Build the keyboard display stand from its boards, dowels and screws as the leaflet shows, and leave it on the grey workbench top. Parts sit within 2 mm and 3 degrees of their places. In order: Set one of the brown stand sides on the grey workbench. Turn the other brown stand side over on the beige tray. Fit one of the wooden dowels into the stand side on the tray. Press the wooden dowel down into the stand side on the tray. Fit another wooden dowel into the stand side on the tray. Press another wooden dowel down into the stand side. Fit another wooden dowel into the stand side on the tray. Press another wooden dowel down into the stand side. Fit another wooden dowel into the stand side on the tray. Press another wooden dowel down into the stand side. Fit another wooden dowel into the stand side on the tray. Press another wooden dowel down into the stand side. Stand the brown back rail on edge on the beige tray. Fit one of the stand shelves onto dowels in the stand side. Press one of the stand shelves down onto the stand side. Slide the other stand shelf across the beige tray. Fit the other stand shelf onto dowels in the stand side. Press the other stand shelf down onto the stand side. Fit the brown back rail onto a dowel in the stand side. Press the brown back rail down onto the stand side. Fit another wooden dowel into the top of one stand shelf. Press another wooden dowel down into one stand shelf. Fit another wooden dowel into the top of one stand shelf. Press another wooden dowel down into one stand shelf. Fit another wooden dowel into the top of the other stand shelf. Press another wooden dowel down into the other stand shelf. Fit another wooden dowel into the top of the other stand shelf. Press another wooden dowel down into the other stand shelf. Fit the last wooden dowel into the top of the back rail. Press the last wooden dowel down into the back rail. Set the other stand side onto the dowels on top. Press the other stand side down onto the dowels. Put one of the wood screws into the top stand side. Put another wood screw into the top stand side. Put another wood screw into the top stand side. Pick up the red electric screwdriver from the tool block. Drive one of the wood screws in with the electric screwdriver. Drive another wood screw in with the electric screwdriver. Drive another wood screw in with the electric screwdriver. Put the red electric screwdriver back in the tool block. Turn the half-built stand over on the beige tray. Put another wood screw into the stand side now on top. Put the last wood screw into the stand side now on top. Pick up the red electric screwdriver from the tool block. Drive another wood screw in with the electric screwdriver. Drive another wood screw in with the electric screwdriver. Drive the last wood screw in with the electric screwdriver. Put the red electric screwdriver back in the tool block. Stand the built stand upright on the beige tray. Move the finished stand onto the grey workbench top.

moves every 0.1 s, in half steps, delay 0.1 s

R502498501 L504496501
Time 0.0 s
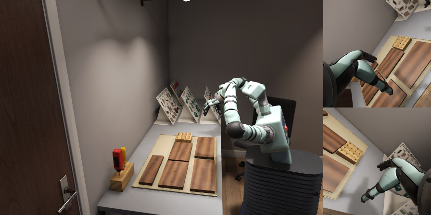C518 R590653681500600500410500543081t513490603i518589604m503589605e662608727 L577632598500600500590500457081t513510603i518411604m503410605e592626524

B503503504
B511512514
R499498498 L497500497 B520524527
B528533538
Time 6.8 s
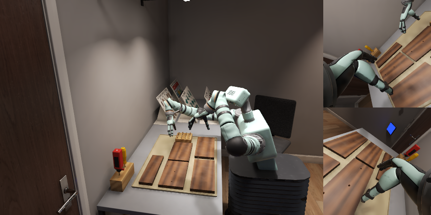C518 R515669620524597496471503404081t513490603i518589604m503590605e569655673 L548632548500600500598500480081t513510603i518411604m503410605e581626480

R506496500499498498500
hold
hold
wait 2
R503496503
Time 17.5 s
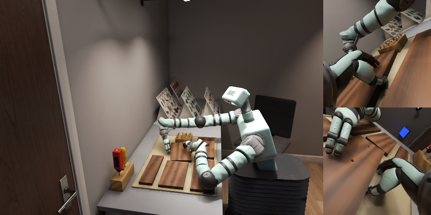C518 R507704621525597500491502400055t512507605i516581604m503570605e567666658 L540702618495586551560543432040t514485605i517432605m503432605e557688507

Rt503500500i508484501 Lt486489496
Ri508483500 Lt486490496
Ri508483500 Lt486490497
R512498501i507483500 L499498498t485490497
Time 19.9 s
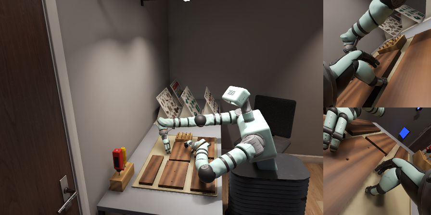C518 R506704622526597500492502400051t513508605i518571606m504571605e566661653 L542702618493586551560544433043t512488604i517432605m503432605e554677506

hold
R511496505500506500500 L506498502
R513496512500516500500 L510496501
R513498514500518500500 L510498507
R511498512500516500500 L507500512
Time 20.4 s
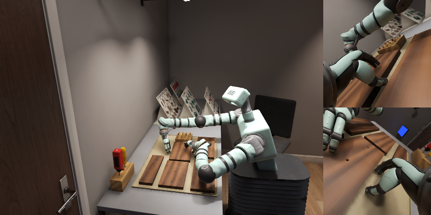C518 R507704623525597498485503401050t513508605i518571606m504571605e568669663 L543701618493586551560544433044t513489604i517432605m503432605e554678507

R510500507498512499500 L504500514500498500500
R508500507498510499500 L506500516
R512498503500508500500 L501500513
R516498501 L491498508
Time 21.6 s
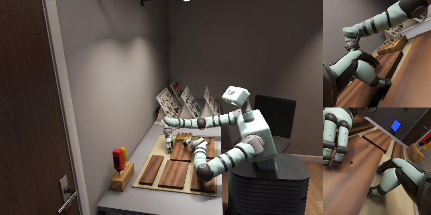C518 R511704624525597496474502403050t508509604i515572605m504571605e572675673 L541702622494586550561543434050t519495604i517432605m503432605e552679511

Rt509499501i505498500 Lt488489500
Rt510498500 Lt487488499
Rt511498500i505497500 Lt486487499
Rt511498500i505497500 Lt486486499
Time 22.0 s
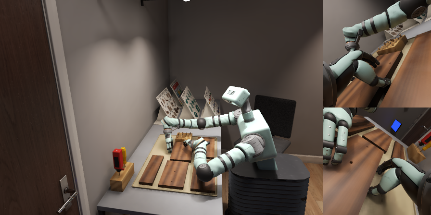C518 R511704624525597496474503403050t509509604i515572605m504571605e571675673 L541702622494586550561543434050t518494605i517432605m503432605e552679511

Rt512498500 Lt485485498
Ri506496500 Lt485485498
Rt513498500 Lt484484497
Lt484483497
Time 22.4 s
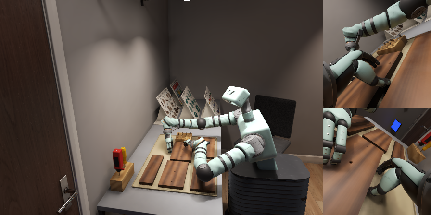C518 R511705624525597496474502403050t510508604i516571605m504571605e571675673 L542702622494586550561543434049t517494605i517432605m503432605e552679511

R511496497i506496501 L494498500t483482497
R511490497t513498501 L492492500t483482496
R511484497499496498500t514499501i506496501 L492486500t482481496
R509480496t513499500 L492480500t482478495
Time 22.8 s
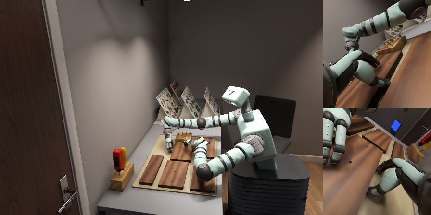C518 R511704624525597496474502403050t512508604i517571605m504571605e571675673 L542701622495586550561543434050t516495605i517432605m503432605e552679511

R509482496500498500500 L492480500t482475495
Lt483473495
Lt484472494
Lt485470494
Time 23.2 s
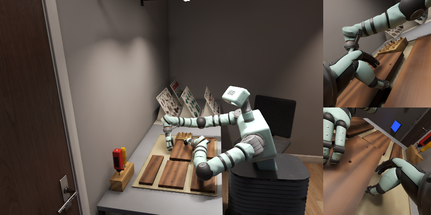C518 R511701624524597496474502403051t514507605i518570606m504571605e571673673 L542699623494586551562543434052t513497604i517432605m503432605e552677511

Rt510500500i506496500 Lt485469493
Lt485468493
R513494498 L490492499t485467492
R513480498i506497499 L490478499t485467492
R511464497498500499500 L489458501500502508500t485466492
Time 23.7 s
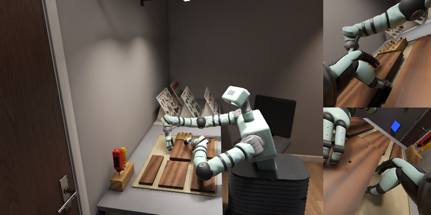C518 R511700625524597496474503403051t513508605i518571606m504571605e571673673 L542698622495586551562543434050t514495604i517432605m503432605e552677511

R512456495499500502500t510500499 L489448501500504508500t485466491e489454501
R514454496499500502500 L489448501498504506500t485466491
R514454496499500498500 L489448501498504506500t486466490
R512452495 L487448501499502504500t486466490
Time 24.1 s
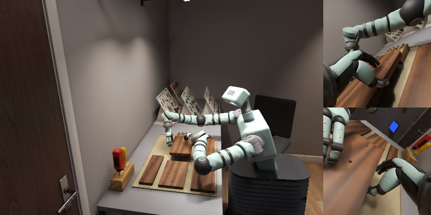C518 R511692625523597496472502404051t511508604i518571605m504571605e571669674 L543688623494586550560543433048t514492604i517432605m503432605e550669511

R512452495497498497500 L486448498t486466490
R512454495497498497500t514500500i506495500 L487452501499502502500
R514470496i506495501 L487468501
Rt515500501 Lt486468491
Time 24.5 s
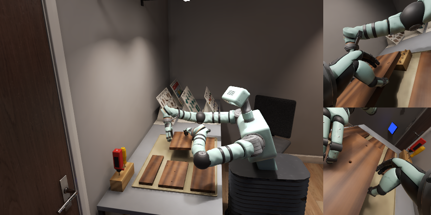C518 R510682625524597495472502404050t510508604i518571605m504571605e569663673 L543679623496586550560542432045t515490604i517432605m503432605e548661512

L487494501t485469491
Rt516499500i505495500
Rt517499500i505495500 Lt485470491
R514494496499498498500 Lt485471491
R524494519499506498500t518500500 L497496512499506504500t485471492
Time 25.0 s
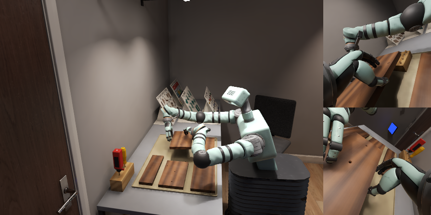C518 R511682625524597495472502404050t510508604i518571606m504571605e569662673 L543678623496586550560542432045t515489604i517432605m503432605e548659512

R539496551497516495500 L508496529499512502500
R550496571496522493500t518500499i505495500 L514498544498514499500t485472492
R554494574498524493500t518500499 L516498546498512499500
R555494570497526495500 L514496544499512502500t485471492
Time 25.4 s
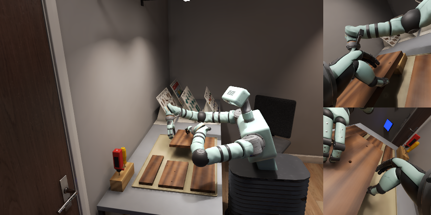C518 R515682635525596492461502408050t512508605i518571605m504571605e575666686 L547679628501587549556540428046t515491605i517432605m503432605e547659517

R555496568497526495500 L515496542501516504500
R556496566499528496500 L516496544503516505500
R556494564499528498500 L516496546503516505500t486469493e494500542
R556494564499528498500 L514496546503516505500
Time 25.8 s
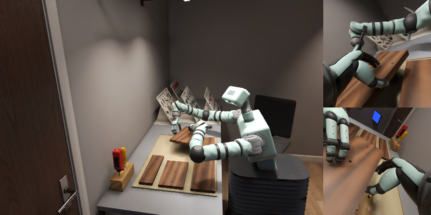C518 R525682652524596486441503419051t514507605i518570605m504571605e588669704 L552679637507587549549539422050t513494604i517432605m503432605e545660526

R557494562499528498500t514501499 L514496546503516505500
R557496560499528498500t513501499 L513496548503518505500t489467493
R558496558499528498500t511501499i506496500 L513494549503518505500
R559496557499526498500e578494539 L513496549503516503500t491466493
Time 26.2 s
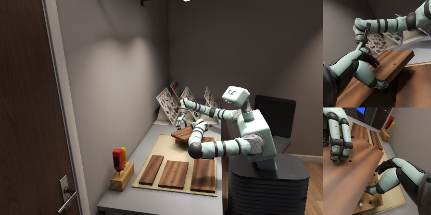C518 R536682670519596480422503438051t516507604i517570605m504571605e610668721 L558679648513587548538540416052t511496604i517432605m503432605e544658537

R559494555499526498500t510502500e580490534 L515496550503516503500t492465493
R557494554499528498500t509502500 L512496551503516505500
R558496552499528498500t508501500 L514494552505516506500t493465493
R560496551498528499500 L514494552505516504500t494465493
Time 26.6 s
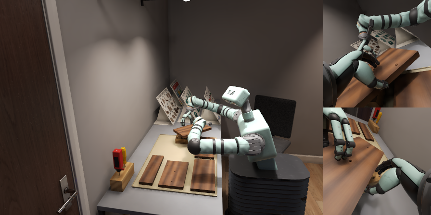C518 R547681685514596477409503458050t516508604i518571605m504571605e630663728 L562679659518587546528540413052t509497604i517432605m503432605e544657547

R558496550498526499500t507501500e587470510 L514496554505516504500t496465493
R559496548499526498500t506501500e578484504 L515496556505516504500
R558496546499526498500e566508500 L514496558504516501500t497465493
R558494544501526498500t505500500e563526497 L514494558504516501500t498464493
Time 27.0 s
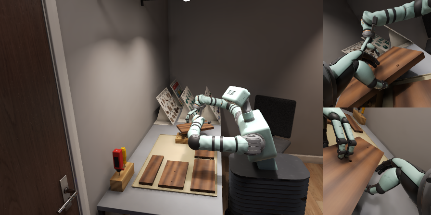C518 R557681697508596475403503478050t516508605i517571605m504571605e645659729 L566679668522587544518541411052t508497604i517432605m503432605e545656555

R558496544500526500500t505500500e558536494 L514494558505516504500t499464493
R559494542498526499500e552534492 L516492559505516504500
R557496541499526498500t504499500i507493499e548534491 L518498559504516501500t500464493
R553496540501526498500t503499500e541530489 L516496561506516502500t501464493
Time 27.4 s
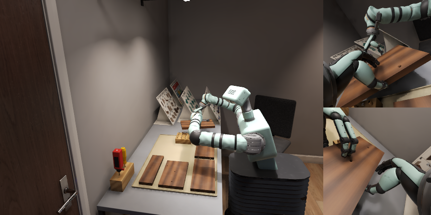C518 R569681710502597474400502502049t516509605i517572605m504571605e659666728 L569679680527587541507541409052t508496604i517432605m503432605e549656567

R552498538500524500500t503498500e541524487 L516496561506516502500
R544506527498520499500t502498500e535524487 L518506553506512500500t502466493
R534516518498514499500t501498500i507492500 L517518542506510500500t503466493
R521528506498506499500 L511528526
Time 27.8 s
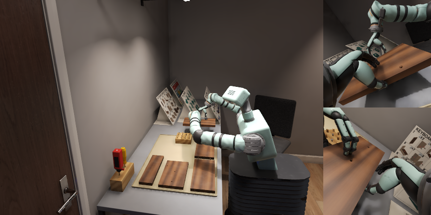C518 R579682721496597475403502524050t515509605i517572605m504571605e669673725 L572680691531587539497542409050t508495604i517432605m503432605e556661580

R510542495498500499500t501498500 L508540515504502501500t503466494
R503548488t500498500i507491501 L506546508t503467494e515532513
R501548488 L507548506t503468494e512526510
R502534486 L507532506t503468494e510518509
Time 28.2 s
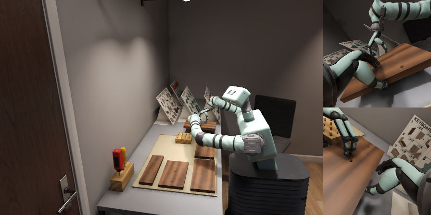C518 R582693724495597475404503529052t514508605i517573605m504571605e674681721 L573691694532587538494542409049t510494604i517432605m503432605e560668584

Rt500499500i507489500 L507510504e510510509
R500498485 Lt502468495e510506509
Lt502469495
Rt501500500i507489499
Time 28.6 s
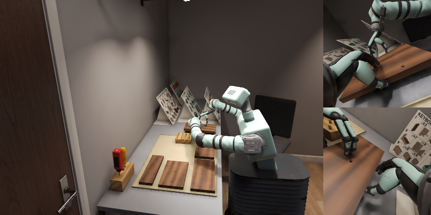C518 R582696724495597475404503529052t513507605i517572606m504571605e674683721 L573694695532587538494542410050t512495604i517432605m503432605e560668584

R501510488i507488499 L510506503503500497500
R502528486497492497500 L515522500501498496500t500468495
R502532486t501501500 L515526500501498496500
R502524486498496499500 L512518501503502497500e508518507
